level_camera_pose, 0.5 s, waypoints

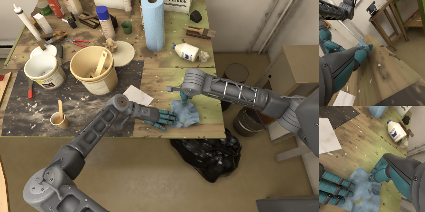R 84 754 398, -2 94 -34, 5 34 94, 0, tips 14 42 126, 17 53 126, 6 44 67, -10 40 59. L -48 820 332, 20 98 9, -98 19 10, 29, tips 56 -104 74, 27 -143 97, 4 -154 102, -18 -145 97. Base. Camera 1587, -3 89 46, 100 4 0
R521688349498594466505534594000t500500500i500500500m500500500r500500500 L488705333520598509402519510029t500500500i500500500m500500500r500500500 B500500500

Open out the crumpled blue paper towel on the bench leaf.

R520684344499600491500509600000t503525490i505475489m500501496r500501497 L487708332512599509401511510014i499512511m501520517r500501501
